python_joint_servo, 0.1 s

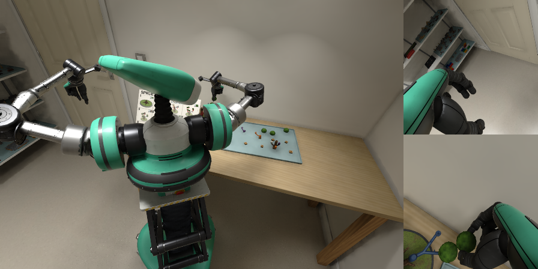R joints 115 61 -113 84 -113 62 -118, 618 -418 168, 0 0 -100, 85 -52 0, 19, tips 15 22 124, 15 68 126, 6 45 65, -10 43 58, -22 41 52. L joints -8 110 36 115 81 -84 67, 475 368 331, 0 1 -100, -85 -53 0, 45, tips 15 -16 124, 24 -76 125, 6 -77 125, -10 -40 66, -21 -39 59. Torso joints 243. Base. Camera -538 44 835, 74 -24 -63, -28 -96 3
right.servo_j([2.001, 1.071, -1.980, 1.472, -1.979, 1.089, -2.054])
right.gripper.move(0.019)
right.move_thumb(0.015, 0.022, 0.124)
right.move_index(0.015, 0.068, 0.126)
right.move_middle(0.006, 0.045, 0.065)
right.move_ring(-0.010, 0.043, 0.058)
right.move_little(-0.022, 0.041, 0.052)
left.servo_j([-0.145, 1.916, 0.622, 2.004, 1.418, -1.461, 1.166])
left.gripper.move(0.045)
left.move_thumb(0.015, -0.016, 0.124)
left.move_index(0.024, -0.076, 0.125)
left.move_middle(0.006, -0.077, 0.125)
left.move_ring(-0.010, -0.040, 0.066)
left.move_little(-0.021, -0.039, 0.059)
torso.move(0.243)
base.move(0.000, 0.000, 0.000)

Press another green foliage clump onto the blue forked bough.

right.servo_j([1.947, 0.979, -1.966, 1.393, -1.957, 1.028, -2.079])
right.gripper.move(0.004)
right.move_thumb(0.016, 0.028, 0.123)
right.move_index(0.016, 0.061, 0.124)
right.move_middle(0.006, 0.044, 0.066)
right.move_ring(-0.010, 0.041, 0.059)
right.move_little(-0.021, 0.041, 0.053)
left.servo_j([-0.144, 1.916, 0.623, 2.005, 1.419, -1.462, 1.166])
left.gripper.move(0.046)
